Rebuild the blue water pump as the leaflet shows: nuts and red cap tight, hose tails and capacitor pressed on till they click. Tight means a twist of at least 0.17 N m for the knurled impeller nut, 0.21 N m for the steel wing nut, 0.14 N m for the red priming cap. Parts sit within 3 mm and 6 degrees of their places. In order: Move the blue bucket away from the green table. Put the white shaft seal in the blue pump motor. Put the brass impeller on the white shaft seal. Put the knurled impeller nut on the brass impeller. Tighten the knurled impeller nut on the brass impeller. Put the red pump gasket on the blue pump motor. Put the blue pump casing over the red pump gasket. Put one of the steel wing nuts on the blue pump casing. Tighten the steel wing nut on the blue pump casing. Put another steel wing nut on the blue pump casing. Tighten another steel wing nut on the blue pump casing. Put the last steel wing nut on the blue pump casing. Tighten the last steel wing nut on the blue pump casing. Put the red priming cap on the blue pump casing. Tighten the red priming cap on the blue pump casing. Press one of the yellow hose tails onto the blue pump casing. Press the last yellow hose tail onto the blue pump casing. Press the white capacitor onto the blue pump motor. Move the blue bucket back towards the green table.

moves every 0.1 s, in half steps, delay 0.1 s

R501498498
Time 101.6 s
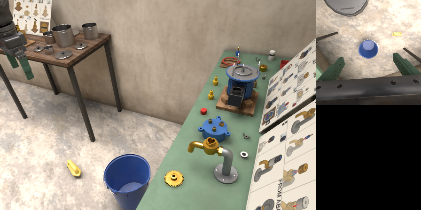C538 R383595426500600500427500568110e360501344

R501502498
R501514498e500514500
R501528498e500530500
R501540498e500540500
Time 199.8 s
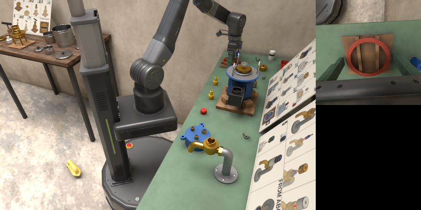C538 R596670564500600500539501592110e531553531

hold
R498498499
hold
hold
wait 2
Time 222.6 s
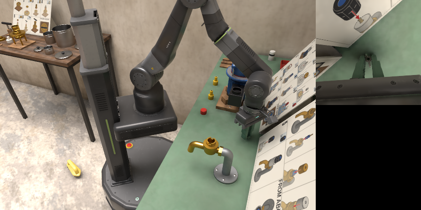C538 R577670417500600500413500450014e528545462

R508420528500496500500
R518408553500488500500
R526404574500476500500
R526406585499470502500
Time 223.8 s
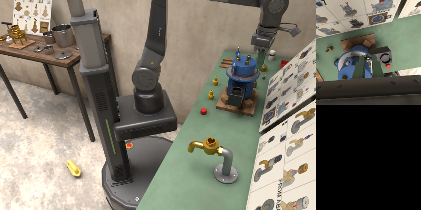C538 R593614461500600499452499413014e506534487

R516496547502490501500
R508516528
R501522511501498498500
hold
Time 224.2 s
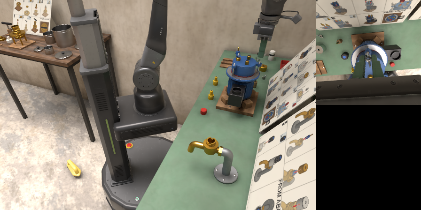C538 R596614469499600500458499409014e508534488

R498504499
hold
hold
R498502499
R498506499
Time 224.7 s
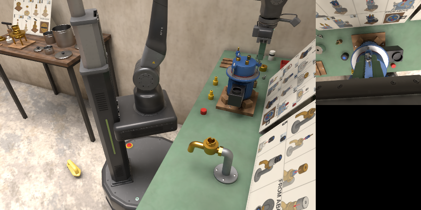C538 R596616469500600500458500409014e508534488

R498510499
R500510500500504500500
R500508500500516500500
R498504499500528500500
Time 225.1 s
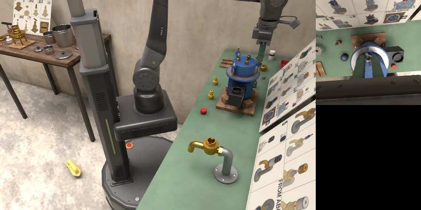C538 R596618469500600500456500410014e509534488

R498506499500536500500
R498508499500538500500
R500506500500538500500
R500502500500542500500
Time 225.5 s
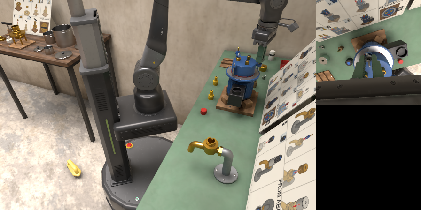C538 R596619469500600500434500425013e509534488

R500500500500566500500
R500500500498594499500
R498500499498606499500
R498500499500608500500
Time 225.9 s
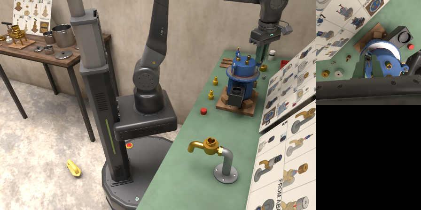C538 R596619469500600500404500472013e509534488

R499500497500608500500
R499500497500610500500
R499500497500610500500
R499500497500608500500
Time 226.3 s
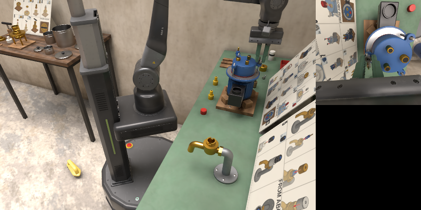C538 R596619469500600500414500550013e509534488

R498500499500608500500
R498500499500610500500
R498498499499610502500
R498498499499608502500
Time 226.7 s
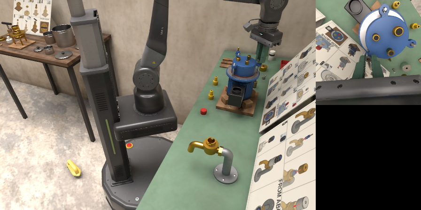C538 R596619469500600500478500597013e509534488

R498498499500608500500
R498498499499610497500
R498498499498610499500
R497498501500608500500
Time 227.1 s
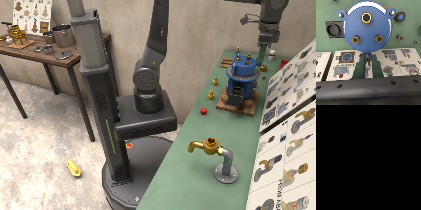C538 R596619469500600500556500583013e509534488

R497500501500608500500
R497500501500608500500
R497500501500610500500
R497500501500610500500
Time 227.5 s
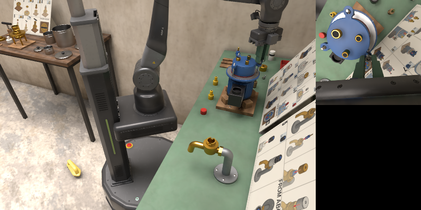C538 R596619469500600500599500517013e509534488

R497500501500608500500
R499500502500608500500
R499500502500610500500
R499500502501610498500
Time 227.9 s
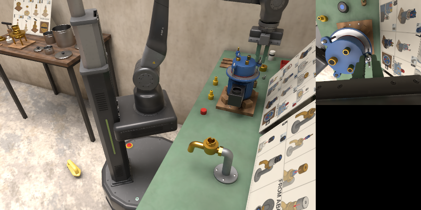C538 R596619469499600500580501440013e509534488

R499500502499608497500
R500500500498600499500
R500500500500564500500
hold
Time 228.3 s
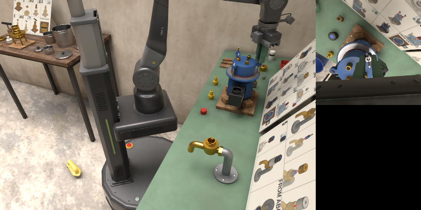C538 R596619469499600500517500401013e509534488

hold
hold
R500500500500496500526
R500500500500486500500
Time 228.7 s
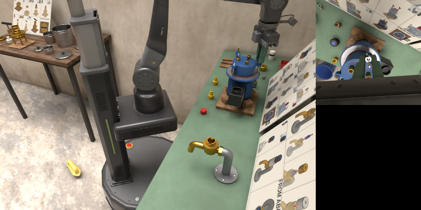C538 R596619469499600500514500401013e509534488

R500502500501448498500
R500502500501408498500
R498500499500390500500
R497498501500388500500
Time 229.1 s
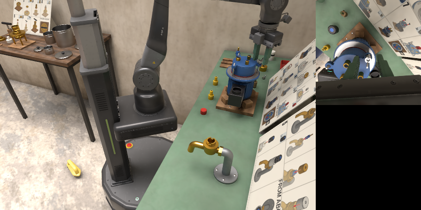C538 R596620469500600500566500425039e509534488

R497498501500388500500
R498498499500386500500
R500498500500386500500
R499498502500388500500
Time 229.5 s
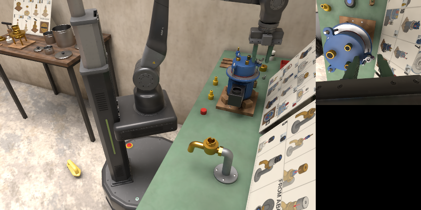C538 R596619469500600500600500499039e509534488

R497498501500388500500
R497498501500386500500
R498500499500386500500
R500500500500388500500
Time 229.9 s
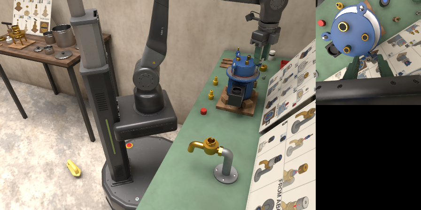C538 R596619469500600500567500575039e509534488

R500500500500388500500
R497498501500386500500
R497498501500386500500
R498498499500388500500
